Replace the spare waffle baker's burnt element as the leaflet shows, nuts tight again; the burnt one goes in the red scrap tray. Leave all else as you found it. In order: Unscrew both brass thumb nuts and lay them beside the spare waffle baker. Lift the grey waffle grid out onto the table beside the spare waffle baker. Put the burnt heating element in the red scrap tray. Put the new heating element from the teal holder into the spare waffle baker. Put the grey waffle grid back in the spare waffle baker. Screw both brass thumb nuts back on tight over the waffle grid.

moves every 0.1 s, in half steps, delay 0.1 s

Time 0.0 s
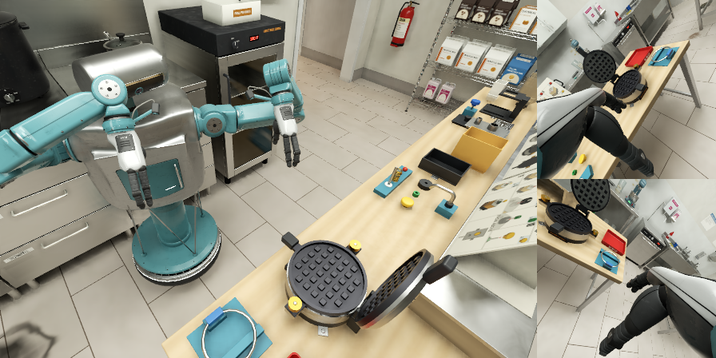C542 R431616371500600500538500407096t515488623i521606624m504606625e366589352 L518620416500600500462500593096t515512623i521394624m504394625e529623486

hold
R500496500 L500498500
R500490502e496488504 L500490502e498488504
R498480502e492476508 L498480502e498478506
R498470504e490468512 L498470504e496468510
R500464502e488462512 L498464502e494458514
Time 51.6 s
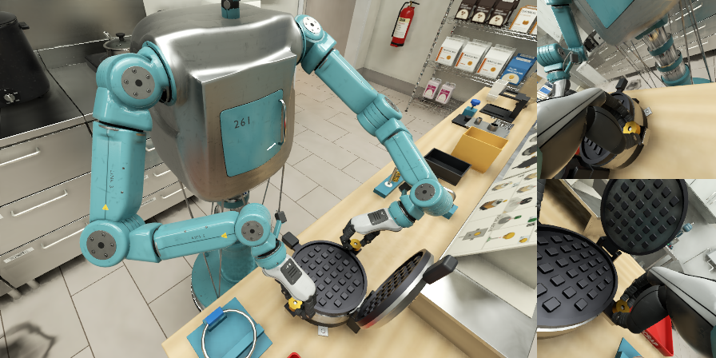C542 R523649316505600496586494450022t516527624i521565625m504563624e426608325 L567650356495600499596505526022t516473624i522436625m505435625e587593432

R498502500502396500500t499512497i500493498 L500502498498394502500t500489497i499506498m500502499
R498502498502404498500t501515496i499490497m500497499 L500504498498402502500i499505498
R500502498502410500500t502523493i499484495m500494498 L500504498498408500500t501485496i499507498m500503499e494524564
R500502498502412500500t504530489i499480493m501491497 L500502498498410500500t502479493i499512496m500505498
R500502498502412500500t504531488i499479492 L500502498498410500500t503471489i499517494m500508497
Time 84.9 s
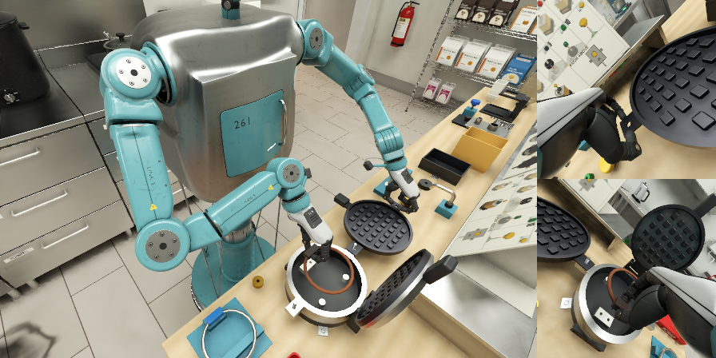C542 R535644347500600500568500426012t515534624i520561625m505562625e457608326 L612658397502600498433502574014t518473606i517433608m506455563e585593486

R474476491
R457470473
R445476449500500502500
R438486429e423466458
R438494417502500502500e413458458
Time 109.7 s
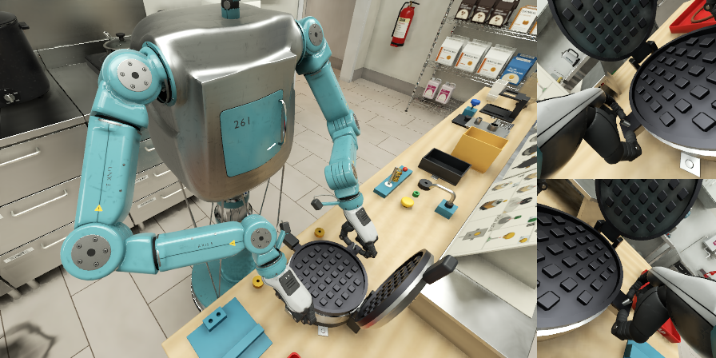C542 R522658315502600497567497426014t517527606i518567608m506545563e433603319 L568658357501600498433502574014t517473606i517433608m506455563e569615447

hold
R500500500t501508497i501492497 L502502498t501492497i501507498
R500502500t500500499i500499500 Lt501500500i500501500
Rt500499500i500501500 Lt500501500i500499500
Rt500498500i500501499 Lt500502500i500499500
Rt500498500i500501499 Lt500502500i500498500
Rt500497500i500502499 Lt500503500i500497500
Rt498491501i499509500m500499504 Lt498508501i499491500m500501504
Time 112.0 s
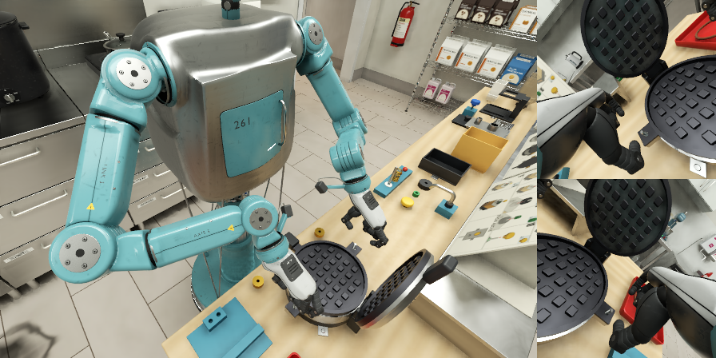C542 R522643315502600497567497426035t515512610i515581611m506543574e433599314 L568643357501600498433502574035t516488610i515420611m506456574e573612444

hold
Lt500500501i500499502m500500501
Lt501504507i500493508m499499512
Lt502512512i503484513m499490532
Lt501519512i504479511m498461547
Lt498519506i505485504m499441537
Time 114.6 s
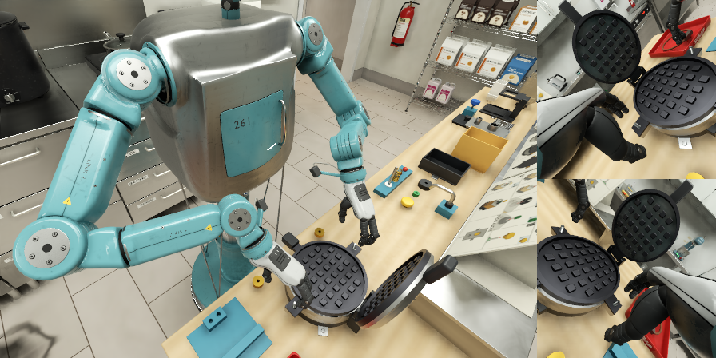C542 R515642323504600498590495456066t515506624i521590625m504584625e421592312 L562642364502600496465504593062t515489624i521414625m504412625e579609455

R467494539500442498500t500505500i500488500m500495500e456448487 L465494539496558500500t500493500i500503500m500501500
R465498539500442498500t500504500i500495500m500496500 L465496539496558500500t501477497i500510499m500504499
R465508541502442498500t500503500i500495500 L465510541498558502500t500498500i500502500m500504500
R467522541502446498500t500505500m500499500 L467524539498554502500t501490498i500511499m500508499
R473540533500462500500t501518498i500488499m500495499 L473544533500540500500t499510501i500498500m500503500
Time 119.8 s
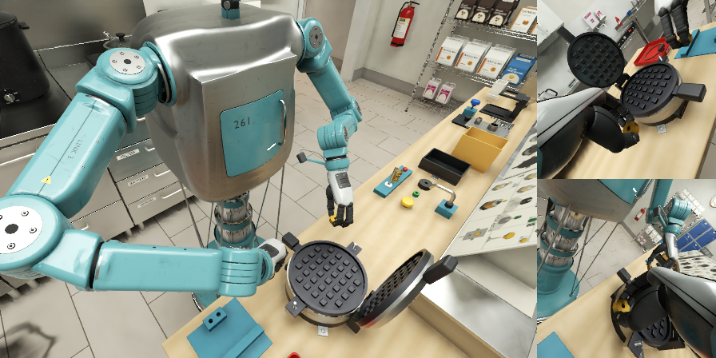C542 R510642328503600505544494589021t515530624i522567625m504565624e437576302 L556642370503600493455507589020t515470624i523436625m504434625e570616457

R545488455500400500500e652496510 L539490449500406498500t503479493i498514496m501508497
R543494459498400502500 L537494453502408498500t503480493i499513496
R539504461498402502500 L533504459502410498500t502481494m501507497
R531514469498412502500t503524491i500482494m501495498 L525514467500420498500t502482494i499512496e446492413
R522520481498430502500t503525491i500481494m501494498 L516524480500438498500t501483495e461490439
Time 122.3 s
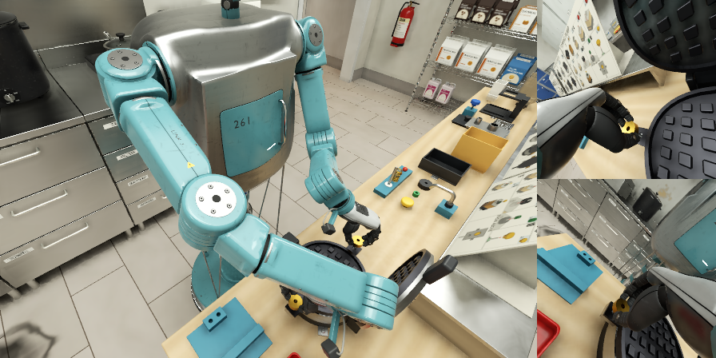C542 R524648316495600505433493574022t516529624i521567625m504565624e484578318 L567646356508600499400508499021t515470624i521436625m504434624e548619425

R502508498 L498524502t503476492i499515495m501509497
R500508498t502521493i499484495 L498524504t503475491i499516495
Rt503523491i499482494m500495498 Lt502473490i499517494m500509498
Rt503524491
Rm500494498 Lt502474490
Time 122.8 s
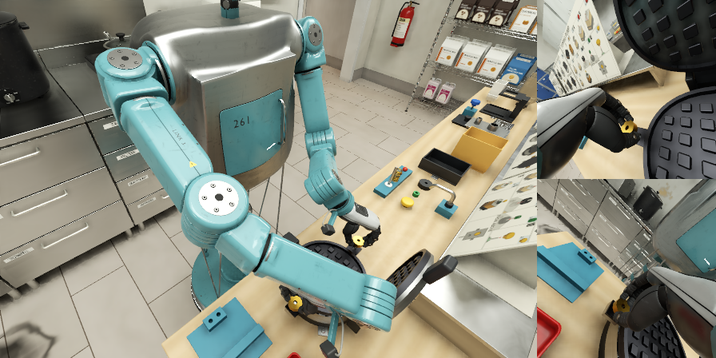C542 R524649316496600505433493574021t515530624i522567625m504565624e485578319 L567647355508600499400508499020t516469623i521435625m504433625e548619426

Rt504525491i498481494
L500516504t502476491i499517494m501509497
Rt504524491 L500504504
Rt504523492i499482494 L500496504t502477492i499516495
L498494504t501478492
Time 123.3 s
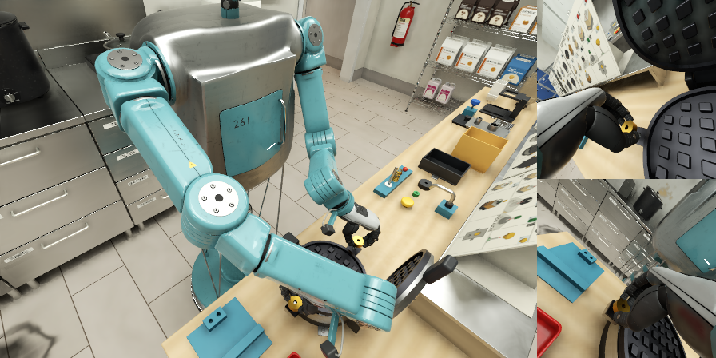C542 R524649316496600505433493574021t515530624i521567625m504565624e485579319 L567646356508600499400508499020t516469623i521435625m504432625e548619426

L496494500t501479492i499515495m500508497
Rt504522492i499483494m501495498 L494498496t501480493i499514496
Rt504521493 Li499513496m501507498
Ri500483495 L500504498t501481494
L500506498t501482494i500512496
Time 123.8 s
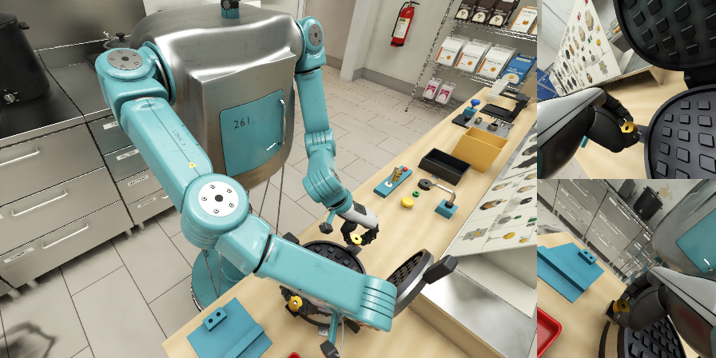C542 R524649316496600505433493574021t515530624i520567625m504565624e485578319 L566646356508600500400508499021t516469624i521435625m504432625e548619425

Rt504522492 L500506498
L500504496t502482494i500511497m500506498
L502504498
L504504500
L502506502
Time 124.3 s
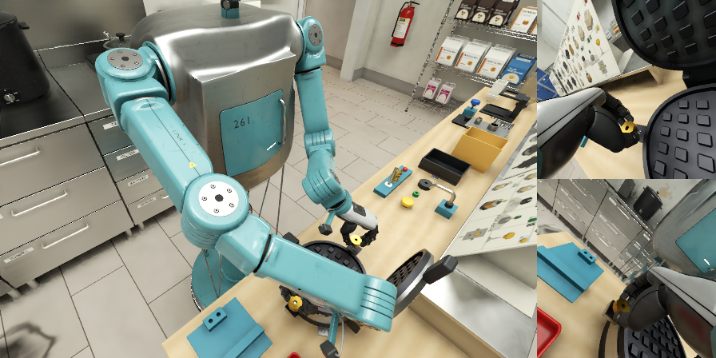C542 R524649316496600505433493574021t515530624i522567625m504565624e485578319 L565646356508600500400508499021t516469624i522435625m504432625e547619425

Rt504521493 L502508500
L502512500
L502516498
L502518498
L504518500
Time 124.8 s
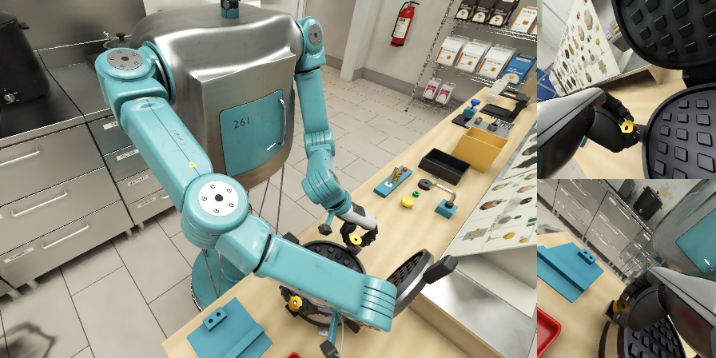C542 R524649316496600505433493574021t515530624i522567625m504565624e485578319 L565647355508600499400508499020t516469624i522436625m504433625e547619425

Lt503480493i499512496m501507498
Lt503479493
Li499512496m501508498
Lt503478492i498513496
L504510502
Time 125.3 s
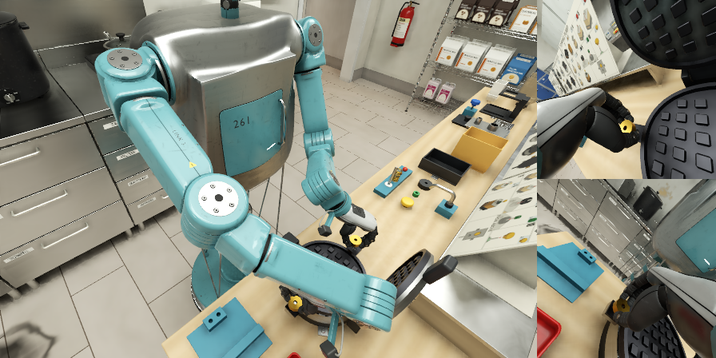C542 R524649316496600505433493574021t515530624i522567625m504565624e485579319 L565648355508600499400508499019t516469623i522437625m504433625e547619425

L502504502
L504500500
L504496500t502480493i499513496m500508497
L504496498t502481494i500512496
L504498496t502483494i500511496m500507497
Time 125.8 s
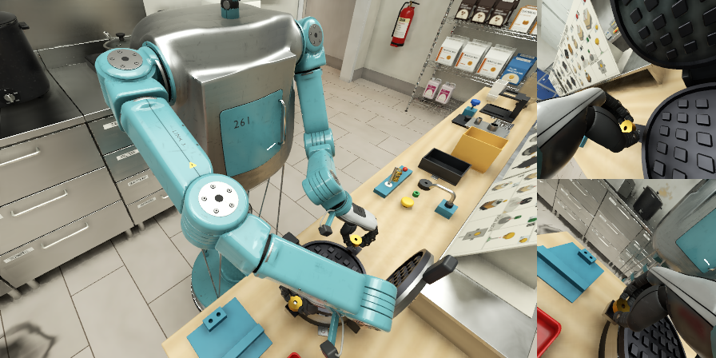C542 R524649316496600505433493574021t516530624i522567625m504565624e485579319 L565647356508600500400508499020t516469623i521436625m504432625e547619425

Lt502484495i500510497m501506498
L502504498t502485495i499509497
L502506498
L500506498
L500504498t501483495i499510497
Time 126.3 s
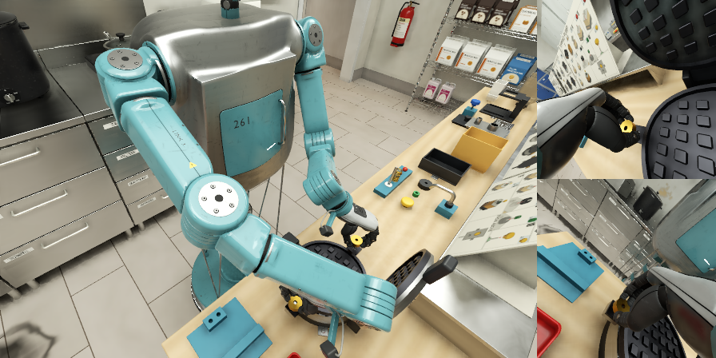C542 R524649316496600505433493574021t516530624i522567625m504565624e485578319 L566647355508600500400508499020t517469623i522436625m504432625e547619425

L502504498t501482494i499511496m500507497
L504504500i499512496
L502504502
L500504502t501481493
L500508500t501480493i499513496m501508498
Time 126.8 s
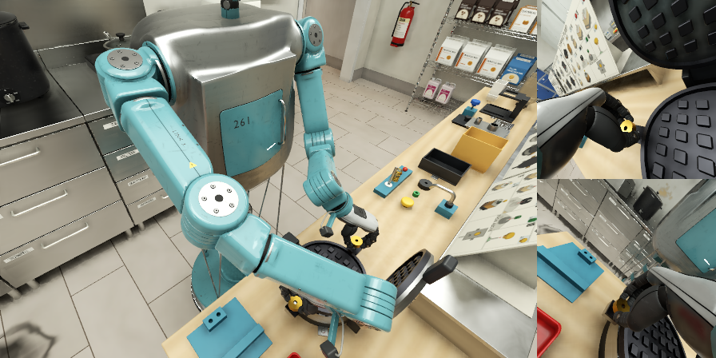C542 R524649316496600505433493574021t516530624i522567625m504565624e485578319 L566648355508600500400508499020t517468624i521436625m503432625e547619425

L500512500
L500512500
L500510500
Lt501482494i499512496
Lt501483494m501508497
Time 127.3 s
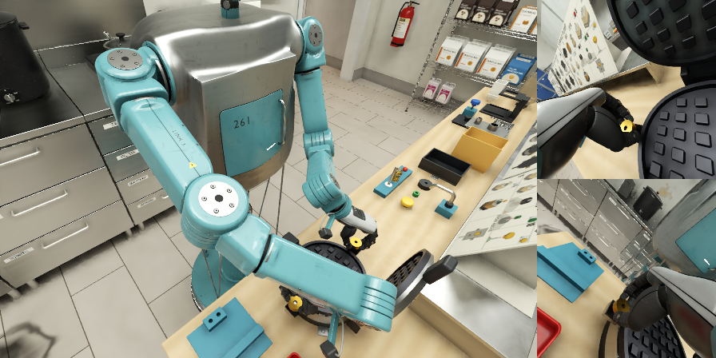C542 R524649316496600505433493574021t516530624i522567625m504565624e485578319 L566649355508600499400508499019t517468623i522435625m504432626e547619426

Lt500484494
Lt500484495i499511497
L502504500
Rt505520493 L502500502t501482494i499512496m500508497
L502496502
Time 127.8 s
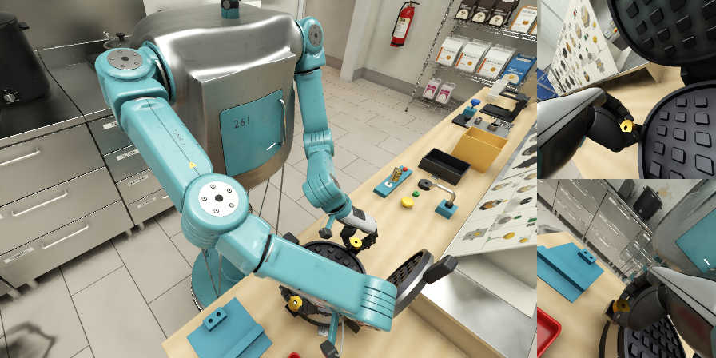C542 R524649316496600505433493574021t516530624i522567625m504565624e485579319 L566649355507600499400507499020t517468623i522435625m504432626e547619426

L504492504e510498500
L508492504t500483494
Rt504521493i498482494 L510496506
L512500506
L510502506
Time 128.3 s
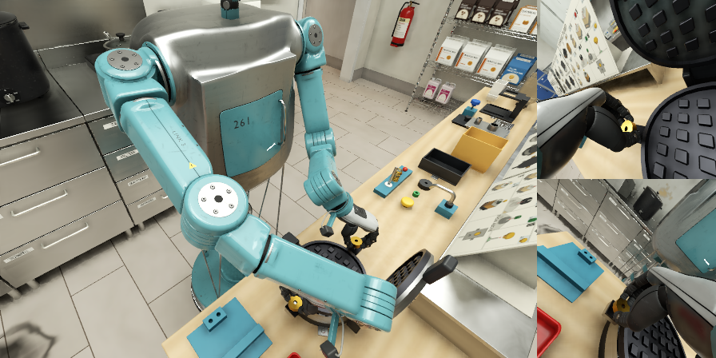C542 R524649316496600505433493574021t516530624i520567625m504565624e485579319 L566648356507600499400507500020t519470624i522437625m504434625e548619426

L508506504
L506506504t497480493i499510497m501505498
Rt504522492 L506506504
L508506504
L510508506
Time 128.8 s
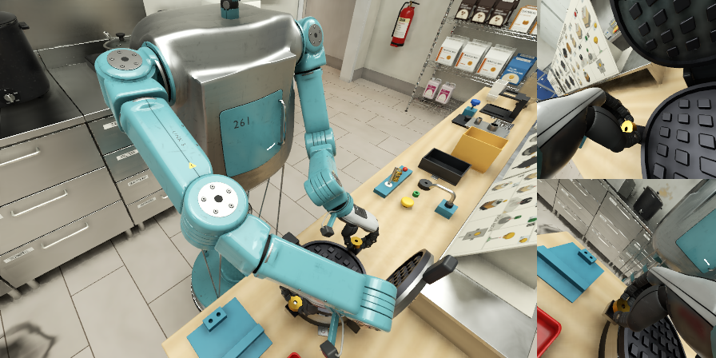C542 R524649316496600505433493574021t516530624i520567625m504565624e485579319 L567649356507600499400507500020t518470624i522437625m504434625e548619426

L508508508
L506510508
L508514508
L508518506
L508518506
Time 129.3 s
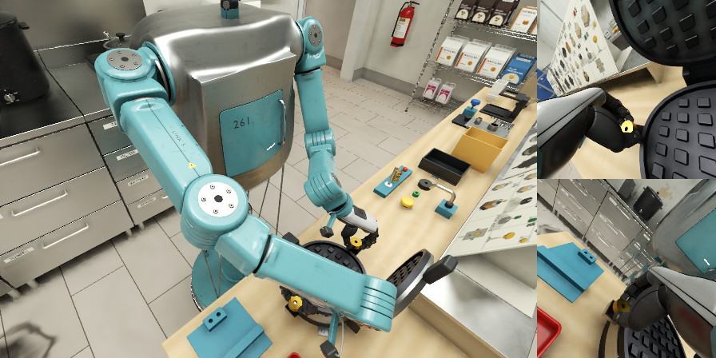C542 R524649316496600505433493574021t516530624i520567625m504565624e485579319 L567650356507600499400507500020t518470624i522437625m505434625e548619427

L508516508t497479493
L508512508
hold
hold
L508506508t499488497i499506498m500503499
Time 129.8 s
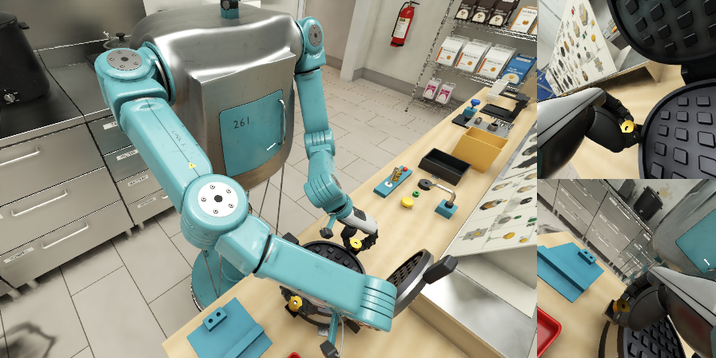C542 R524649316496600505433493574021t516530624i520567625m504565624e485579319 L566651355507600499400507500020t517470624i522436625m505434625e548620427

L506498508t500499500i500501500m500501500
L506494506t500501500i500499500m500499500
R500502498 L506494504t499501500i500498500m500498500
L504496502t498500499i500498500m500497500
Lt499500499i500498500m500497500
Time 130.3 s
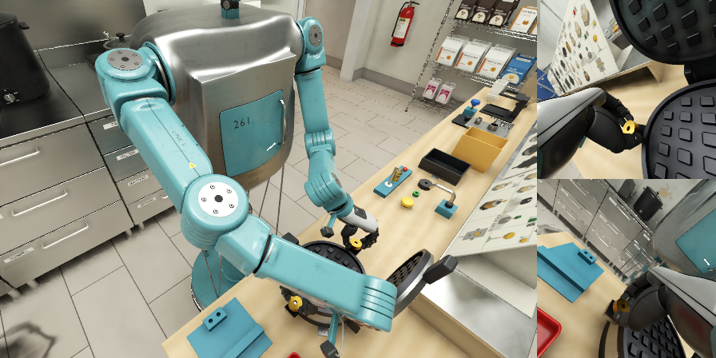C542 R524649316496600505433493574021t516530624i520567625m504565624e485579319 L567649356507600500400507499027t518474624i522434625m505432625e548620427

Lt498506499i500492500m500493500
Lt497508500i499491500m500495500
L502500498i499494500
Lt498503501
hold
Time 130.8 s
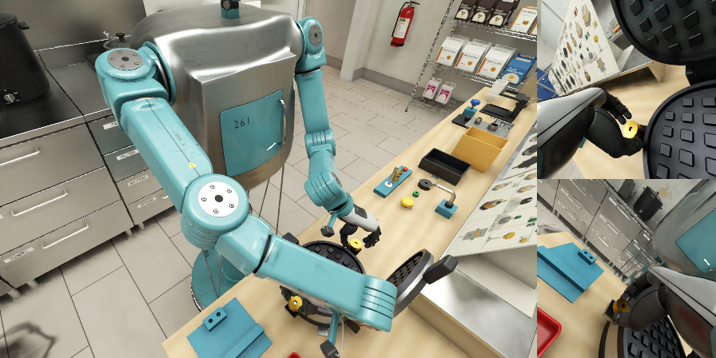C542 R524649316496600505433493574021t516530624i520567625m504565624e485579319 L567649356508600500400508499040t515481624i521425625m504426625e548619427

Lt500499500
L502502498
hold
L502502498
Rt503522493i500481494m500494498
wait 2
Rt503520493i500483494m500495498 Lt500495500i500505500m500505500
Rt503519494i499484495 Lt500490500i500511500m500510500
Rt503518494m501496498 Lt501489498i500507499m500503499
Rt503517495i499485495 Lt500501500i500501500m500501500
Li500499500m500503500
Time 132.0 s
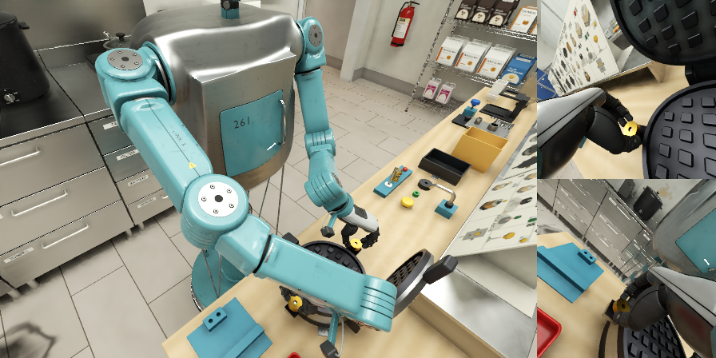C542 R524649316496600505433493574021t515530624i520567625m504565624e485579319 L567649356508600500400508499027t515474624i521433625m504432625e548619427

Rt503518494i500484495 Lt501482495i499512497m500507498
Lt504463486i499524491m500513495
Rt503520494i499483495 Lt505459481i499527489m500512494
R498502498500514500500t503521493i499482494m500495498 L502502500500514500500t505460481i499526489m500512495
R494502500500538500500m500494498 L504502500500538500500t505458479i498527488m501513495
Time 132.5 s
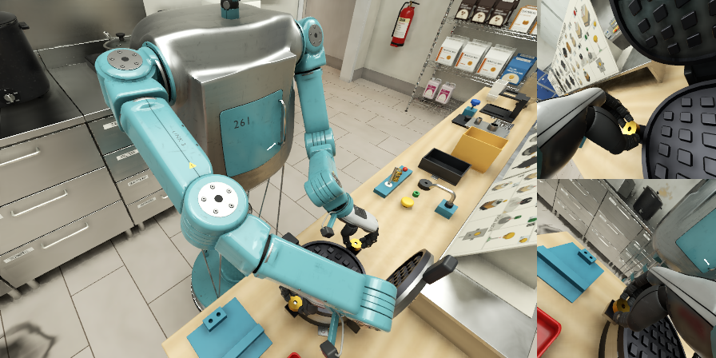C542 R524649316496600505434493575021t515530624i521567625m504565624e484579318 L567649356507600500400507500021t516472623i522436624m504436624e548620428

R492502502500568500500e437504459 L504502500500566500500t505461481i497524489m501512495e553502557
R494504502500596502500e409506452 L504502500500592500500t504466485i497519492m501510496
R496504502500612502500 L504502502502606500500t503472489i499515494m501507497
R498502502502618500500t505521493i499484495m501496499 L504502504500612498500t499477492i504513496m501504499
R498504502502618498500e367504467 L504502502500614500500t496480493i502511496m500503499e598450574
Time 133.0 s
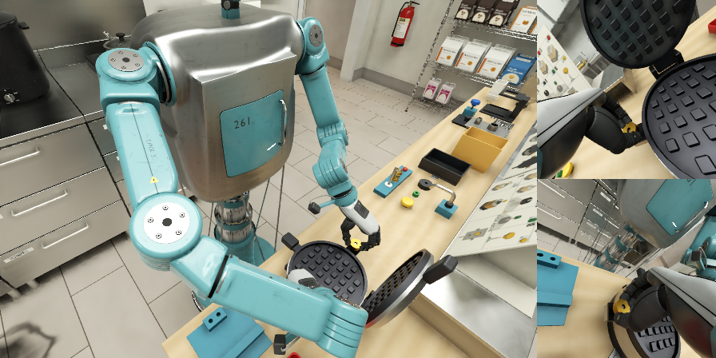C542 R523649316500600505504495600021t514529624i521566625m504564624e459581307 L567650356505600496427507568020t519472624i519437624m504437624e567617446

R500504502502618498500 L504502500500614500500t495482494i501510497m500503499
R500504502502606498500 L504502500500602500500t495484495i500508498m500503499
R500502502502586498500e428480492 L506502500498582502500i500507498
R500504502502572500500t504520494i498485495 L506502500498568502500t497482495i500509498
R500504502502566500500 L506502498500564502500t498478493i500511497m500505499
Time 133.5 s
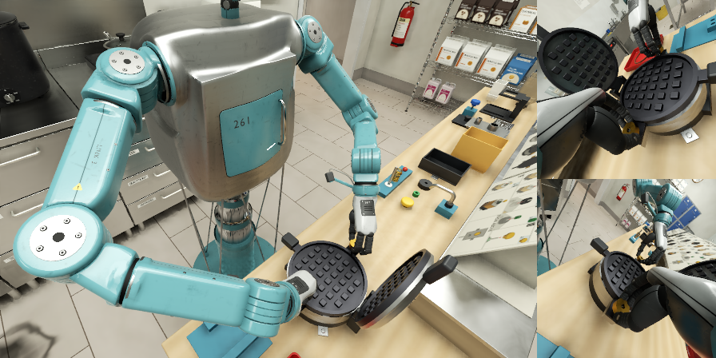C542 R523649316505600502582495556021t515529624i522566625m505565624e436576303 L566650356500600493507507600021t516473624i521437624m504436624e585602453

R500504502502562498500e468496501 L506502498500562500500t499475491i499513495m500506498
R502504504502560498500m500497499e466522511 L506502498500558500500
R502504504502560498500e465554525 L506502498500558500500t499476492i499511496
R504504502500562498500t504520494i500486496e469570535 L506502496500560500500i500512496
R504504500500576500500 L506502496500572500500
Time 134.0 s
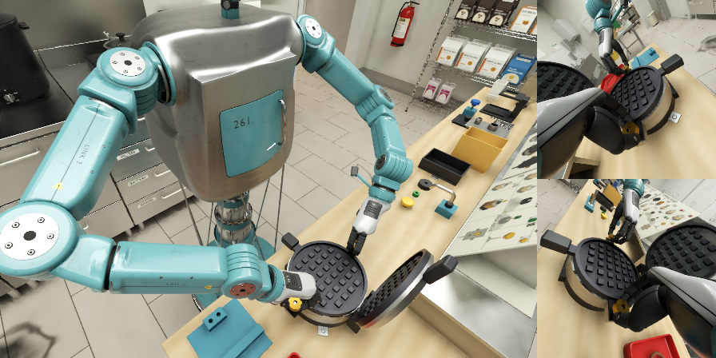C542 R523649316506600500600494504022t515529624i520566625m504564624e427584307 L566650356496600495558506581021t516472624i521437624m504436624e590595446

R504504500500590500500 L506502496500586502500
R506504498498602498500 L504502496500598502500t497479493i499511497
R506504498498612498500 L504502496500608500500t497480493i498510496m501505498
R504504496498618498500 L504502494500612500500t497481494i498510497
R504504496498620498500e597570562 L502502494500614502500t497482494i499509497
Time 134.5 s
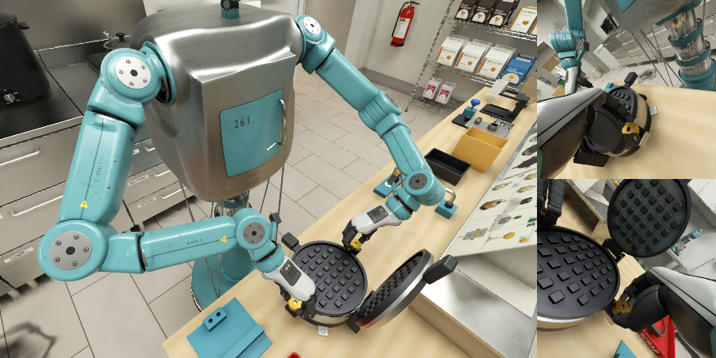C542 R523649316503600496566494425022t515528624i521565625m504564624e436604319 L567650357493600500599507510021t516471623i521437624m504435624e584589420

R504504496498614500500t504519494i499488496m500498499 L500502494500608500500t498481494i500511497
R502502496498602500500 L498502494500600500500
R500502496498572500500 L498500494502570500500t499479493i499513496m500508498
R500502498498534500500t505522493 L498500496502534498500
Rt505523493i499487496 L496500496500510498500
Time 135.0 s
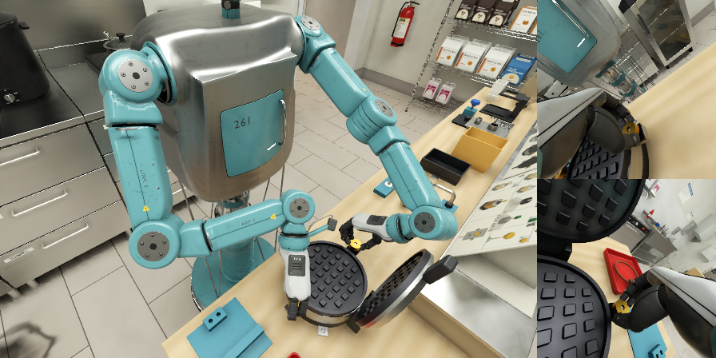C542 R523649317499600494489494401022t515528624i521565625m504564624e455613331 L567649357494600505576508435021t515471623i522437625m505434625e567581398

R500502496498502502500 Lt499480493i499512496
Rt505524492i499485495m500497499 Lt498481494i499511496m500507497
Rt505522493i500486495 Lt498483494i499510496
R500502496500496500500t502511497i500493498m500499499 L496500496500496500500t499492498i499505499m500503499
R500500496500490500500t499500500i500501500m500501500 L496498496500490500500t501500500i500500501m500500501
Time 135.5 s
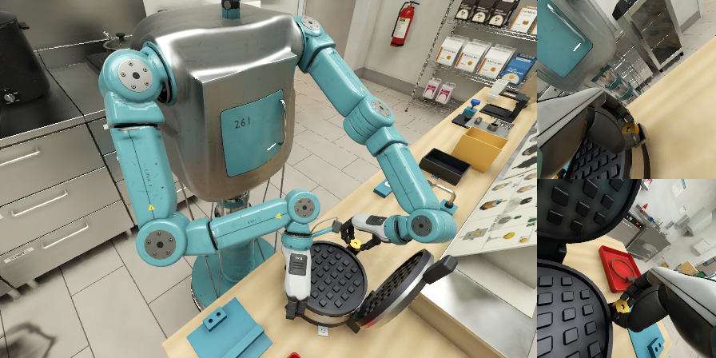C542 R523649317498600494488494401022t516528624i521565625m504564624e455613331 L567649357495600505575507434021t515471623i521437624m504434625e567582398

R502498496498474500500t499499500 L496496496500476500500t500501500i500499500m500499500e531500523
R502494496498454500500t500499500i500502500m500502500 L496492496500456502500t500501500i500499500m500498500
R500492496500428500500t500499500i500502500m500503500e431470452 L498492498498432502500t499502499i500499499m500498499
R498492498502402500500t500498499i500503500m500504500e409452438 L500492500498412500500t499503500i500498500m500497500
R498494500502388500500t499494500i500506501m500507501e398438436 L500494502500398500500t500507500i500493499m500494500
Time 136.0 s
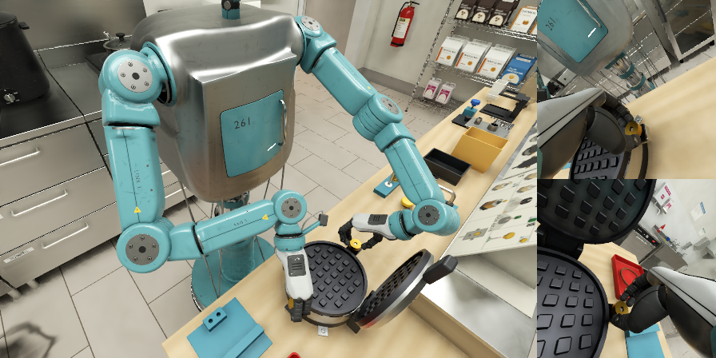C542 R523648316501600493530493405029t516523625i520568625m504567624e442607322 L567648356494600502595507469027t515474623i522433625m504432625e581585412

R498498502502384498500t498494499m500506501 L500498502500394502500t500506501i499492500
R498498502502386498500t499496500m500505501 L500500500498396502500i499494500m500496500
R498498502502390500500t500499500e451418453 L500502502498400502500
R498498500502400498500t500501500 L498502502498408502500
R500496498502416498500e499430462 L498500500500422500500
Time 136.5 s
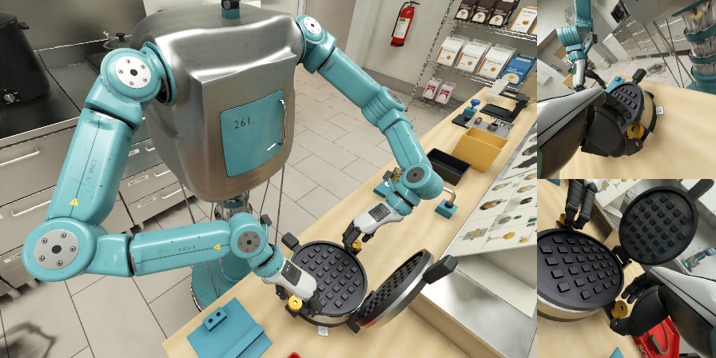C542 R523648317505600498597495476041t515518624i520574626m504574625e426588309 L567648356495600497582506558041t515481624i521425625m504426625e591591441

R500496498502428498500 L498502500500434500500e503514552
R500498496502434498500 L498502500498438502500e489530546
R500498496502434500500 L498500500498438502500
R502498496502432500500 L500500500500438500500
R502498498502432500500 L500500500500438500500
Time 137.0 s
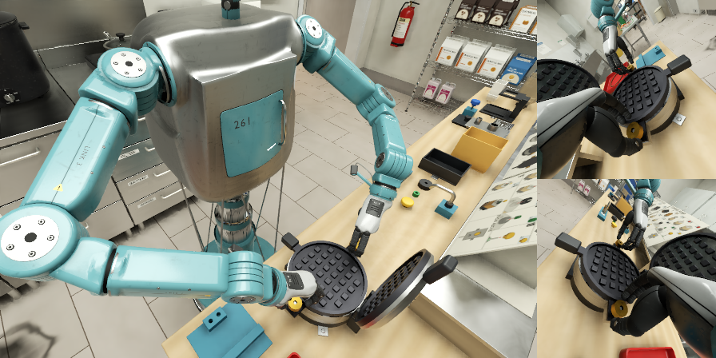C542 R523648316505600502592495540040t515519624i520574626m504574625e433579304 L567648356497600494534507594041t515481624i521425625m504425625e589597452

R502498500500420498500e560508501 L500502500500428500500
R500500502500402500500 L498500498500410498500e442566499
R502498500500388500500 L500500498498398498500
R500500500502384500500 L502500498498392498500
R500500500500384500500e631490529 L504500498500392498500
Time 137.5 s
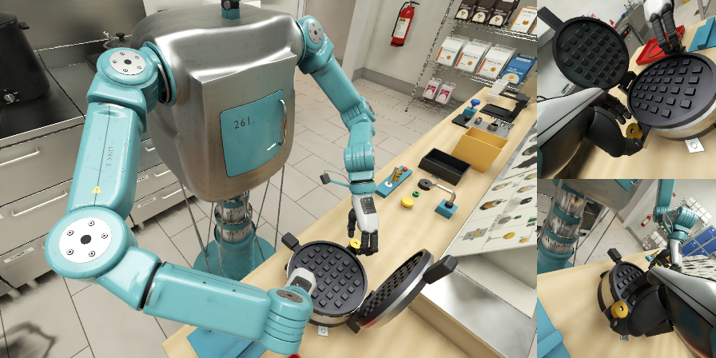C542 R523648316503600506530493595040t515519624i520574626m504574625e456582306 L567648356503600493458507590041t515481624i521425625m504425625e574612449

R500504500498386502500 L502504500502394498500
R502506498498392502500 L500508500502400498500e418526422
R500510498498400502500 L498512500502408498500e428512424
R500508496496428502500 L498510500502434498500
R500504498496466502500 L496506500
